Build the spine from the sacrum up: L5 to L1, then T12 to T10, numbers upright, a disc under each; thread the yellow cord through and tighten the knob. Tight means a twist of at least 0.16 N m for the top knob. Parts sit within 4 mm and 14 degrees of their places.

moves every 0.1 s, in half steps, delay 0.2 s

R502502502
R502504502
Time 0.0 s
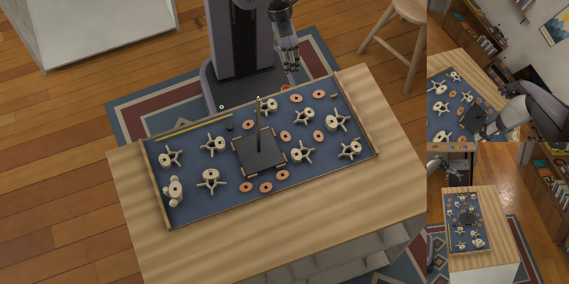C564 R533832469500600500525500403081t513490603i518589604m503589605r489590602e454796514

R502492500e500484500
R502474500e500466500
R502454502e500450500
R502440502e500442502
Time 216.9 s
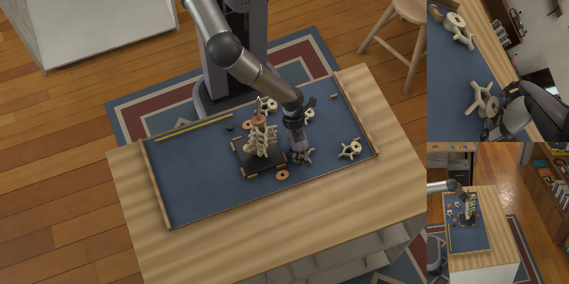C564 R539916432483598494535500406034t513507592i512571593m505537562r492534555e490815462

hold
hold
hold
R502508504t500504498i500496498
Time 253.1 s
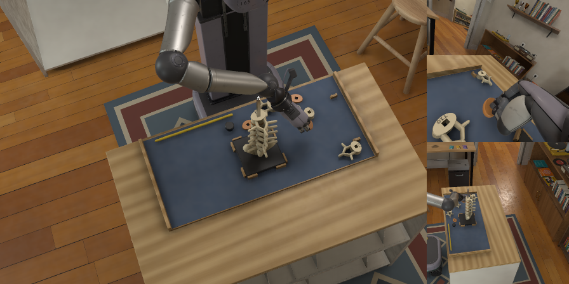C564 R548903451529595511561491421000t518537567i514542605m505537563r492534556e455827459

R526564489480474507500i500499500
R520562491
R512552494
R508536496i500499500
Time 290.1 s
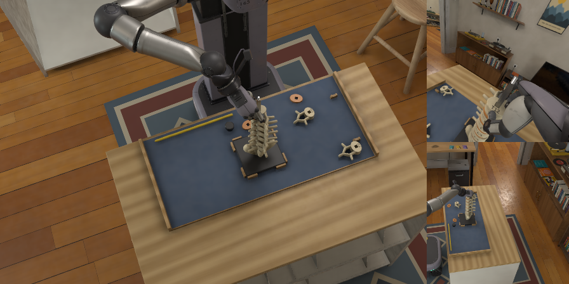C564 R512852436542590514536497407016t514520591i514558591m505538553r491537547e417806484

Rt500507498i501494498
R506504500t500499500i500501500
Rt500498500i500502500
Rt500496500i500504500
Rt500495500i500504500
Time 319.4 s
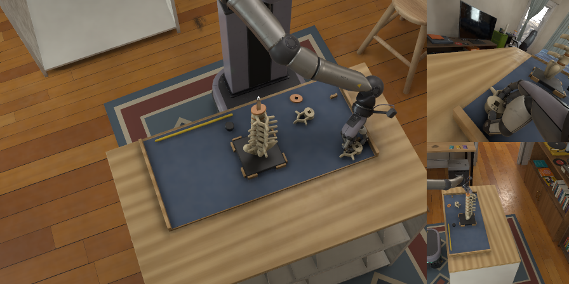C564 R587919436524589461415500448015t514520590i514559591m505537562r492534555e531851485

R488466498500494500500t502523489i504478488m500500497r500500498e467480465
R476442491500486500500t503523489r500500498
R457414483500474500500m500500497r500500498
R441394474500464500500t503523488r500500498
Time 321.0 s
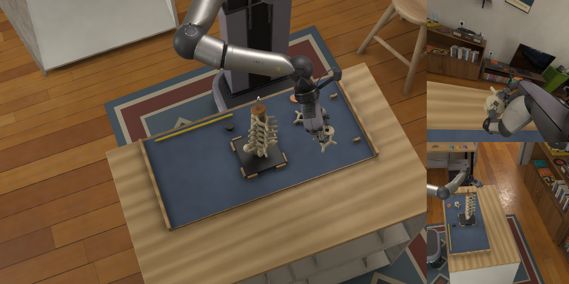C564 R555858423545589495489501401015t516521591i514558592m505538553r492536547e466815471

R424374546500440500500
R414388561500446500500
R390414556500458500500e424510560
R369442540500472500500e422524566
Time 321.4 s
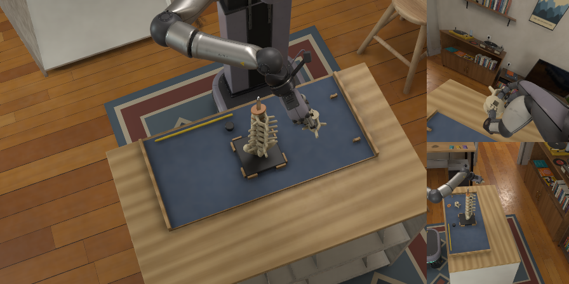C564 R543838425544589510523500403014t515521591i516558592m505538553r492536547e452811479

R361476518500484500500e430536562
R368500502e440530560
R392514498e454530549
R418518503e467522539
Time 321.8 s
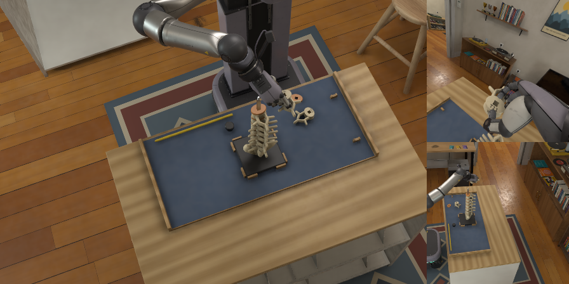C564 R524826432542589518541499409014t515521591i516558592m505538553r492536547e440814489

R452516508
R476512511
hold
hold
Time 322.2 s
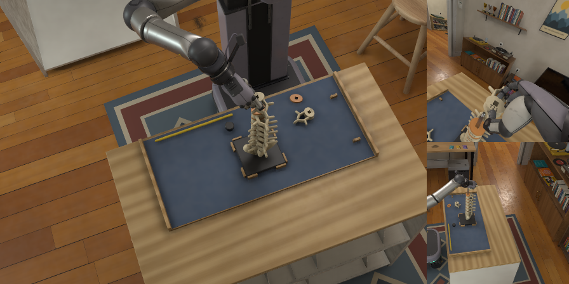C564 R509828432542589519542499409014t515521591i516558592m505538553r492536547e433818496

hold
hold
Rt503519490i502481489
hold
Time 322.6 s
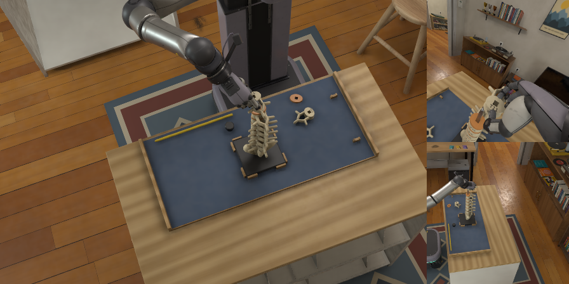C564 R507828433541589519542500409014t515521591i516558592m505538553r492536547e432818497

R504498502
R504496502
hold
hold
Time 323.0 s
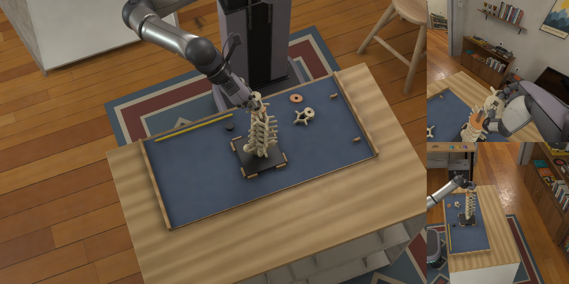C564 R507828433541589519542500409015t517521591i514558592m505538553r492536547e432818497

hold
hold
R506502504
R510502506500498502500
R512502508
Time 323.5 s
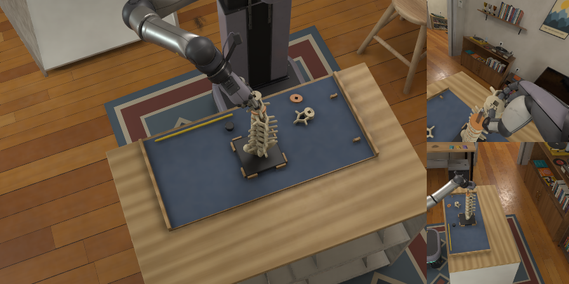C564 R507828433541589519542500409014t517521591i514558592m505538553r492536547e432818497

R514502508
R516502511498498502500
R516502511
R516502511498496500500
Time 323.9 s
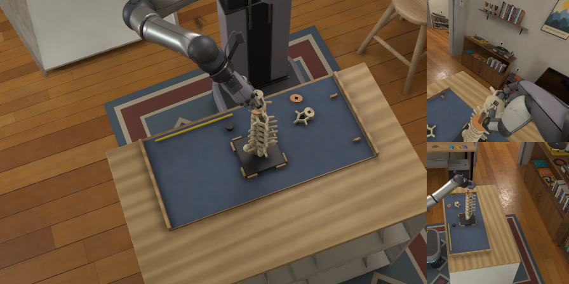C564 R509828434540589519543500410014t517522590i514558592m505538553r492536547e433818497

R512506508
R508510506500498500500t500518492i504481490
R504514504
R502516502
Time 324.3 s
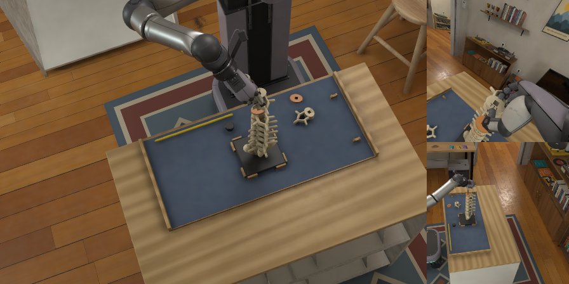C564 R511828435540590519544499410014t517522590i514558592m505538553r492536547e433818497

R502516502
R502514502
hold
hold
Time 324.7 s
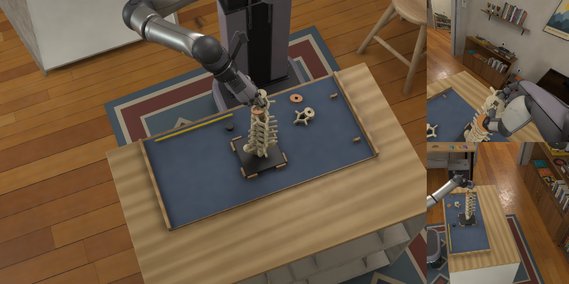C564 R511831436540590519544499410014t517522590i514558592m505538553r492536547e432818497

hold
hold
R502510500
R502520500
R502534500t499518491
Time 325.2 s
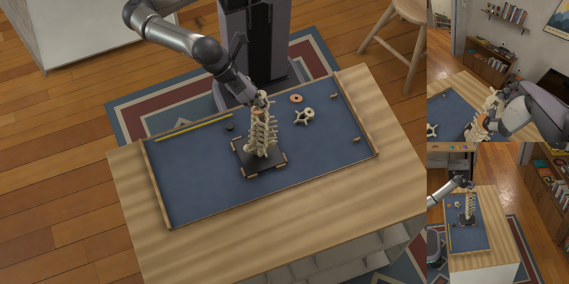C564 R511831436540590519544499410014t517522590i514558592m505538553r492536547e432819497

R502544500
R502550500
R502552500
R502546498
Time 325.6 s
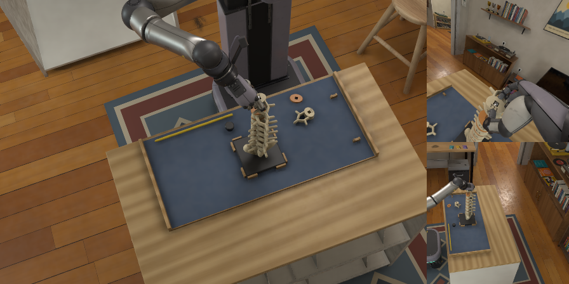C564 R511836436540590519544499410014t516521590i514558592m505538553r492536547e432820498

R502536498
R502526498
R502518498
hold
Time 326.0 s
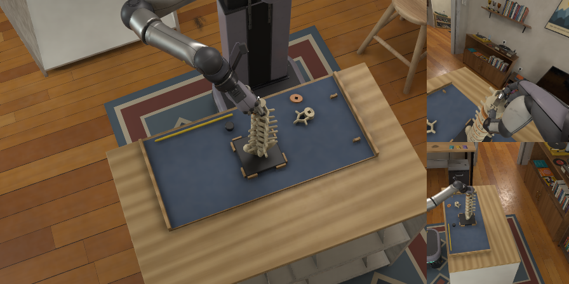C564 R511843436540590519544499410014t516521590i514558592m505538553r492536547e431821499

hold
hold
hold
Rt500510497i502489496
Rt500500499i500499500
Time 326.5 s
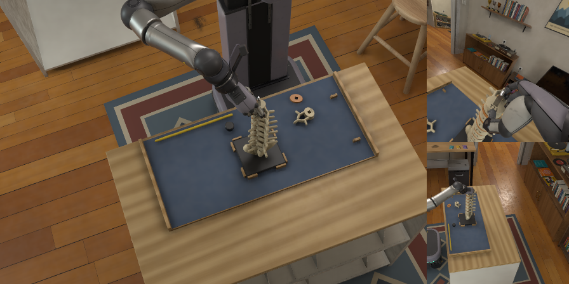C564 R511844436540590519544499410014t516521590i514558592m505538553r492536547e430822500

Rt500498500i500501500
R504502498t499497500i499503500
Rt499496500i499504499
Rt498495500i499505499m500499502r500499502
Rt498495500m500499506r500498505
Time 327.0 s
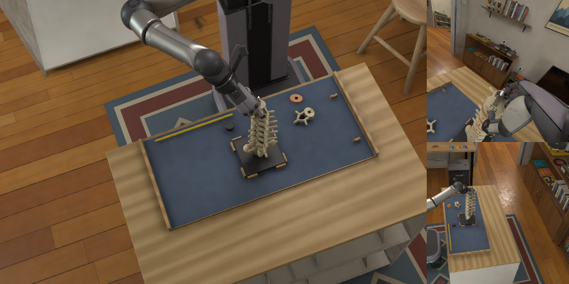C564 R511844436540590519544499410018t516518591i514560592m505538553r492536547e430822500

Rt499498500m500498506r500498506
Rt499500500m500499506r500499505
Rm500500504r500499504
R498492502m500501503
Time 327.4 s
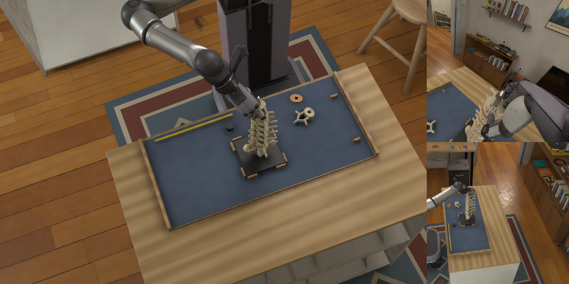C564 R511845435540590519544499410024t514514591i513564591m505536558r492534552e431822499

R494478500
R494452504
R502424514
R517400533500494500500
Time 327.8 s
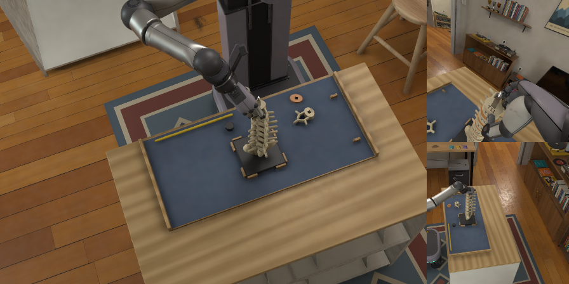C564 R510843435540590519544499410024t513514591i513564591m505537562r492533555e431821500

R538382553500484500500
R555386578500468500500
R567406602500450500500
R568448618500438500500
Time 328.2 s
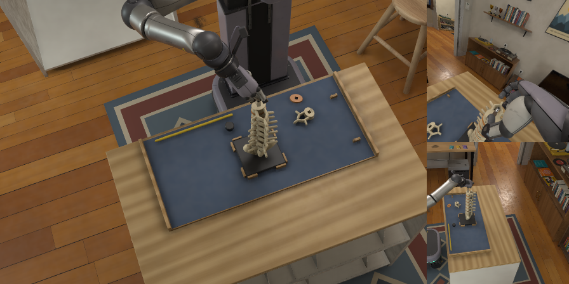C564 R513827440539590521548499412024t513514591i513564591m505537562r492533555e432818498

R562492626500428500500
R552532624502424500500
R540564619502420500500e502518492
R537588607502418500500
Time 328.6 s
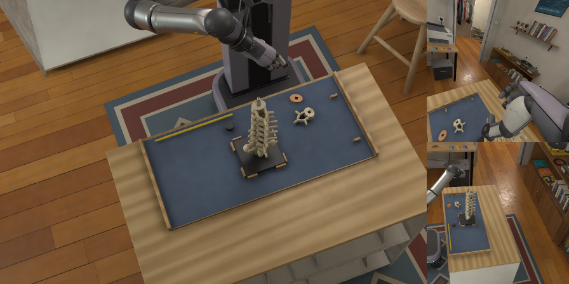C564 R523819459530590532574499433024t513514591i513564591m505537562r492533555e435814495

R537606593502418500500
R542620575502418500500
R546630558502418500500
R547636544502416498500
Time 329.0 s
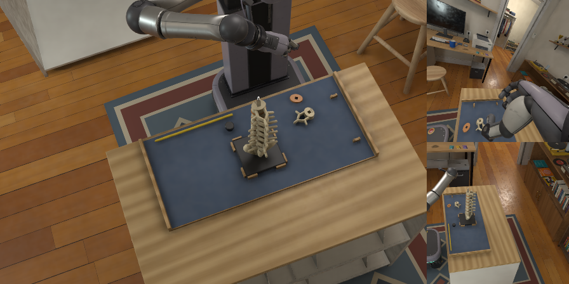C564 R528832476513590542596500471024t513514591i513564591m505537562r492533555e436816493

R545638531502418498500e576534426
R543640521500418500500e588540425
R544644513500418500500e600548425
R544646507500420500500e614554432
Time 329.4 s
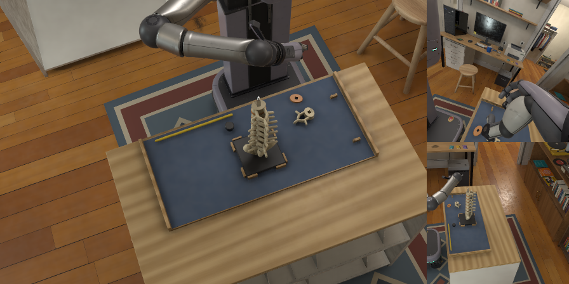C564 R534853482493589544599500517024t513514591i513564591m505537562r492533555e444820483

R542646503500422500500e618556442
R542650499500424500500e622564454
R542654497498426500500
R540654495498436500500
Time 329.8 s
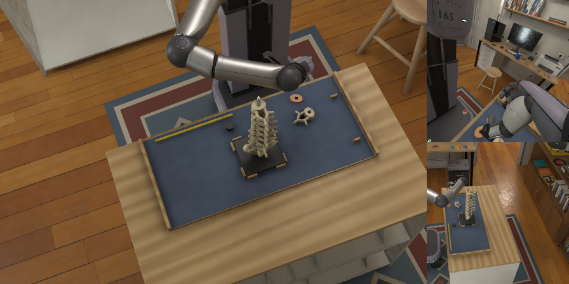C564 R540876483474589538582500557024t513514591i513564591m505537562r492533555e461828472

R536650497498452500500
R528634499498468500500e582562503
R518612501e556552508
R508588500e528542511
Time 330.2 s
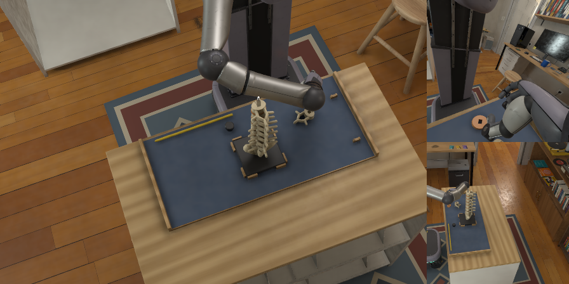C564 R546900482463589527559500581024t513514591i513564591m505537562r492533555e481839467

R500560502
R498536502
R498520502
hold
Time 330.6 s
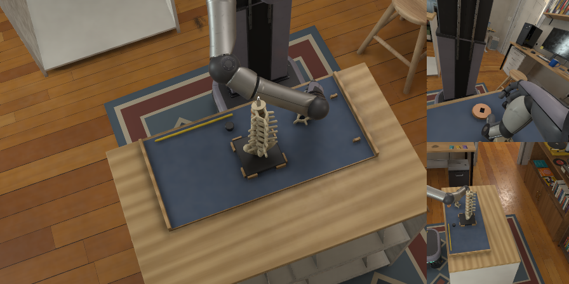C564 R547912481462589525555500584024t513514591i513564591m505537562r492533555e488846469

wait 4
R500508502
R500512502
hold
hold
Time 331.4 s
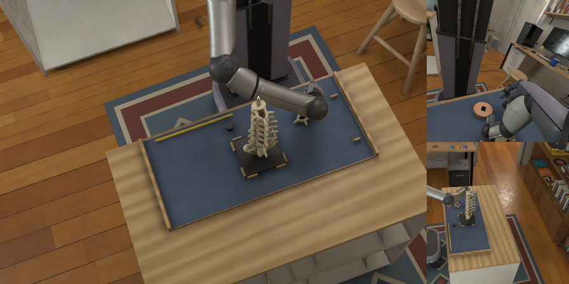C564 R547913481462589524555500584024t513514591i513564591m505537562r492533555e488847469

hold
hold
R494522504t500498500i500501500
R486536506502502498500
R478548509
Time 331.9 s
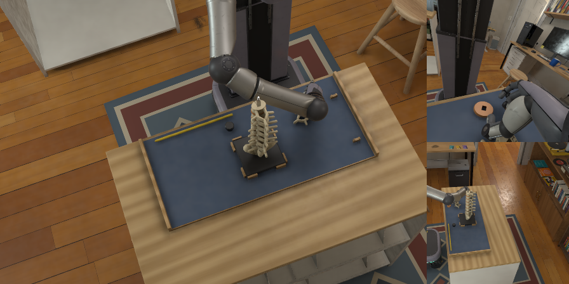C564 R547914481462589524555500584024t513514591i513564591m505537562r492533555e489847469

R478550509i500501500
R482544509
R488536510
R492526508
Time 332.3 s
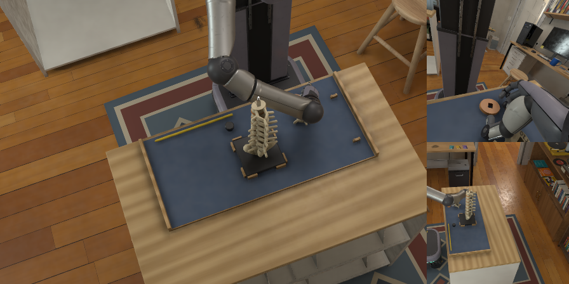C564 R544919482463589526555499583026t513513591i513565591m505537562r492533555e487850470

R496518506
hold
hold
R496514506t500504500i500496500
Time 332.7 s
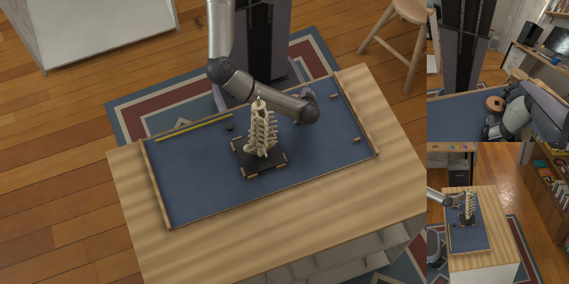C564 R543922483463589525555499583026t513513590i513566591m505537562r492533555e486851470

R496512508t501510500i501491500
Rt500509499i501491498m500500499r500501499
Rt502518495i503484493m500500497r500500498
Rt502523491i504481489r500500497
R502510504t502522492i503483491m500500497
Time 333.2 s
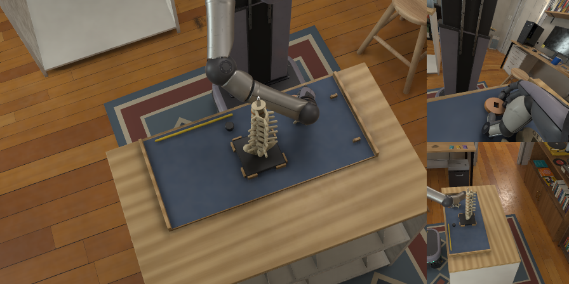C564 R542922483463589525555499583018t514517590i514559591m505537562r492534555e486851470

R502504502t502524491i504481491m500500497r500500498
R502494500t502524490r500500498
R500470498m500500497r500500498
R498438496500502500500t502521489i504481491r500500498e476468491
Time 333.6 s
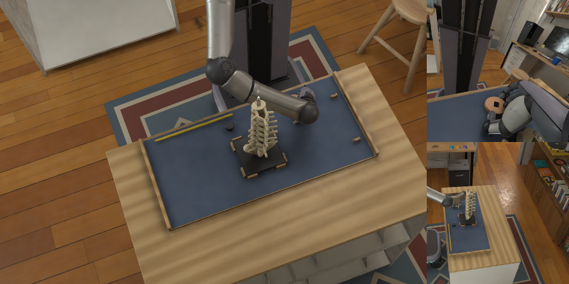C564 R542922483463589525555499583016t515519591i514559590m505537558r492534552e486851470

R494402494500508500500t501517492i503485494m500500498r500500498e456452491
R490374490500516500500t500512494i502489496m500500498r500501498e442442492
R486358486500530500500t499510496i501491497m500500498r500501498
R483350481500542500500t500512495i502488496m500501498
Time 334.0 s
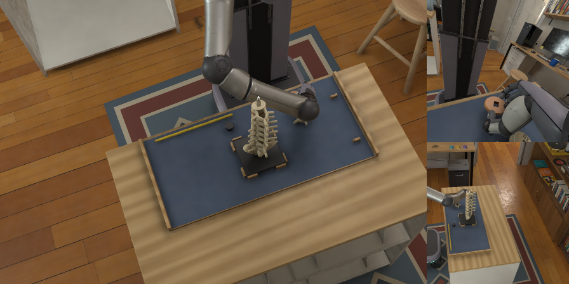C564 R542913483463589526556499583016t515520591i514559591m505537555r492534550e483846469

R479346477498552500500t501515494i502486495r500501499
R477346477498560500500t502517492i503484493e405430525
R473348477498564500500t502519491i503483492r500501499
R473350477498566498500t502521490i504481491
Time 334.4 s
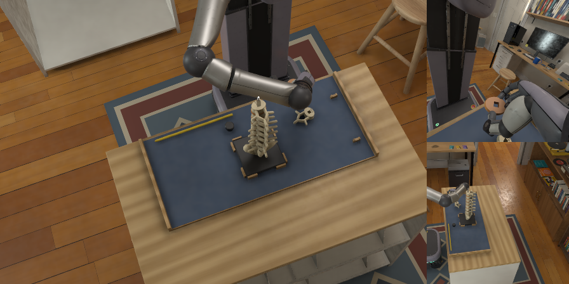C564 R539889480470590532571500570016t514520591i514559591m505538553r492535548e470835469

R473344475498568496500t502522489i503480490
R473342475498570494500i501481490
R473344475498572494500t504521490e424456558
R473348475500574494500
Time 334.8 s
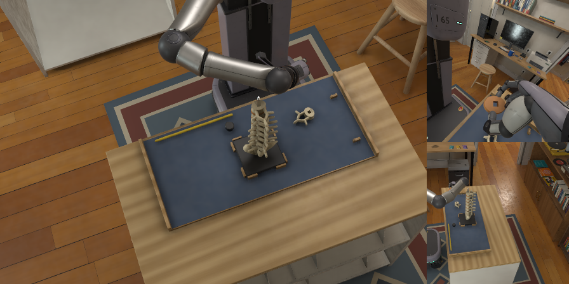C564 R535865476483591539592500540016t513520591i523558591m505538553r492536547e455824475

R473350475500576494500t507520490i492484492
R471350473500576496500t508519490i492485492
R469352473502576496500t508520490i495483493
R463354473502576496500t506519490i501485495
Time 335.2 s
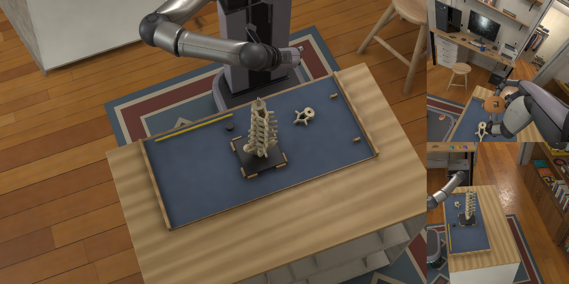C564 R531840471502591541600497501013t510521591i522556590m505538553r492536547e443817485

R459360471504576496500t503519490i502486495
R453366466504574496500t501517491i502487495
R441374456506574498500t500516492i502488496e493472518
R430388442506574498500t500515493i502489497e498476512
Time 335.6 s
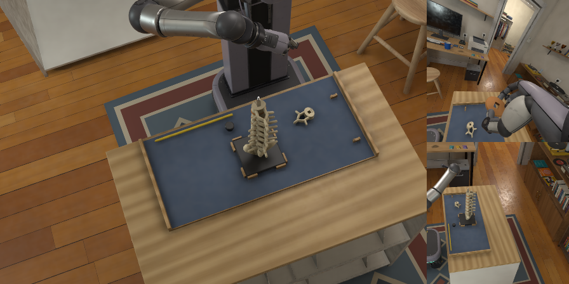C564 R526816466521591536592495460015t518520592i514557591m505538553r492536547e438812492

R415420421506574498500t499514493
R403460405506574500500i501490496
R407512397506572500500t499513494
R419558397506570502500
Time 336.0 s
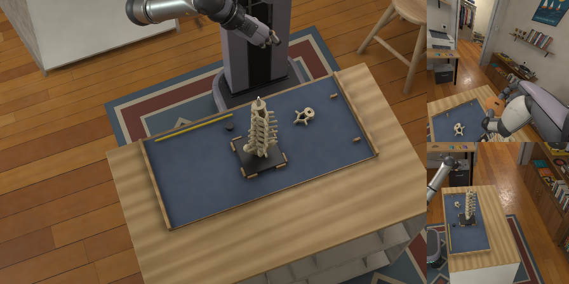C564 R516798457535589528568496427015t518520591i514558592m505538553r492536547e437808494

R445606412504568502500i502489496
R468636429504564502500t500514494i502488496
R492648448502556502500t500515493i502488495
R505640462500548502500
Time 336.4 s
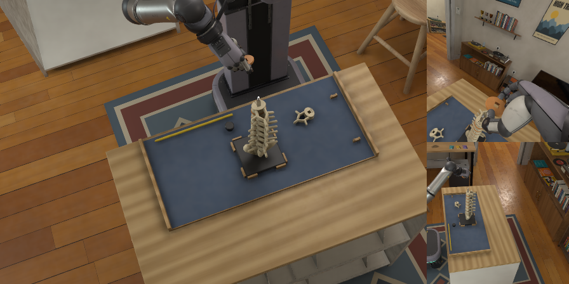C564 R503803441544589515535499406015t517520591i514558592m505538553r492536547e433812498

R517616479500538502500t499515493
R522588491500528502500i502487495
R522556501500518500500t499511495i501491497r500501500
R520532505500512500500t500508497i501494499
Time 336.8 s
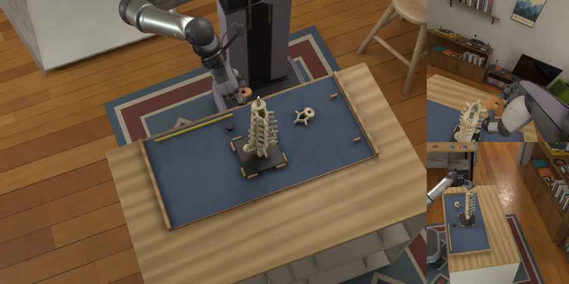C564 R502824433546589503507500400015t517520591i514558592m505538553r492536547e430818501

R514516504t500508497
hold
hold
hold
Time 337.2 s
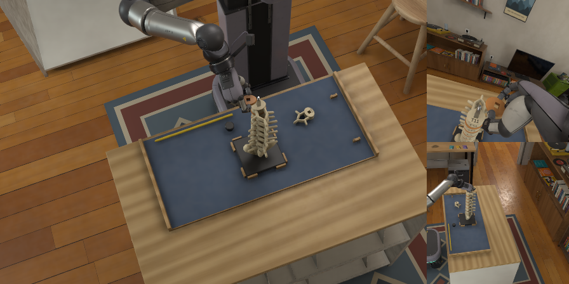C564 R505831433546589499498500400016t516520591i514559592m505538553r492537547e430819501

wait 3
R504498500
R504496500
Rt499508496i501493497
hold
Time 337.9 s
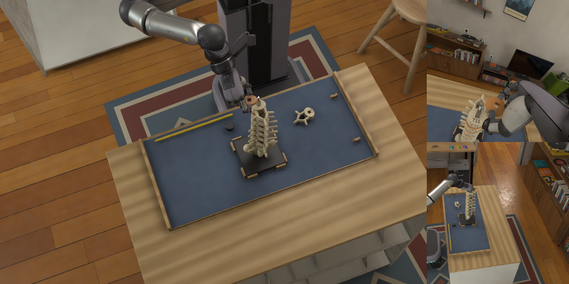C564 R505832433546589499498500400016t516520591i514559592m505538553r492537547e430819501

hold
Rt499509497
Ri502492497
Rt500510496i501491497
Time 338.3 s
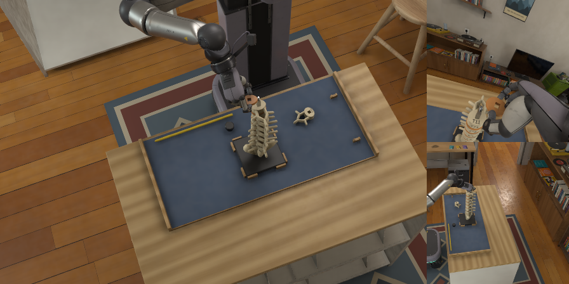C564 R506831433546589499498500400016t515520591i514559592m505538553r492537547e430819501

R506502504502496500500
R510500506504492502500
R514500506506488502500
R516500507506486502500
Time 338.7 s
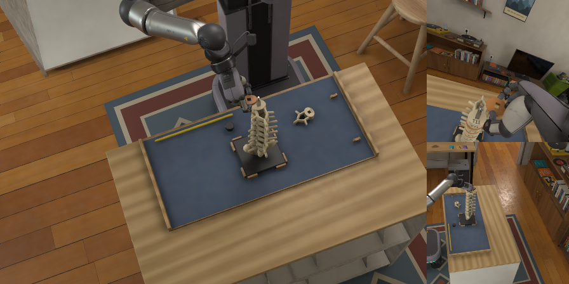C564 R506831433546589500498501400016t514520591i514558592m505538553r492537547e430819501

R516500507506484502500
R516500509506484502500
R516502507506484504500
R516502507508484504500
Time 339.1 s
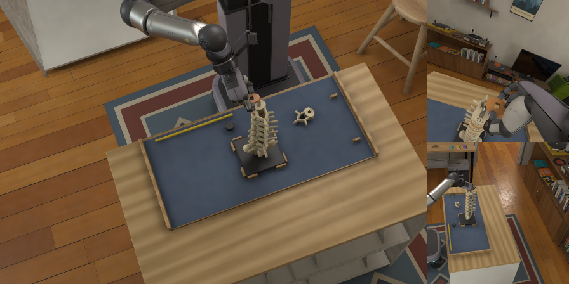C564 R508831434544589506505504400016t514520591i514558592m505538553r492537547e431818499

R518502507508484502500
R516502507508484502500
R516502507506486502500
R514506506506488502500
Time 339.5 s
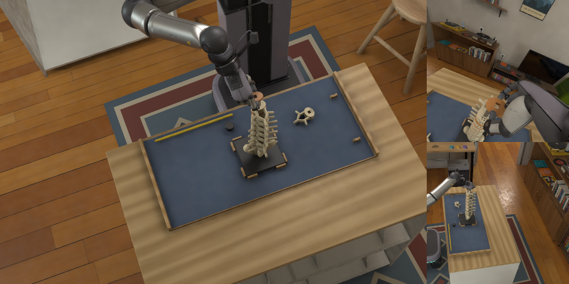C564 R510831435542590513514508401016t514520591i514558592m505538553r492537547e432816497

R510510506
R506514504
R502516502
R500518502
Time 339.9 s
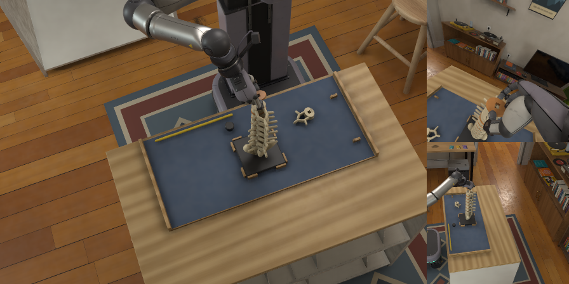C564 R512831436540590519521511403016t514520591i514558592m505538553r492537547e434815496

R500516502
hold
hold
hold
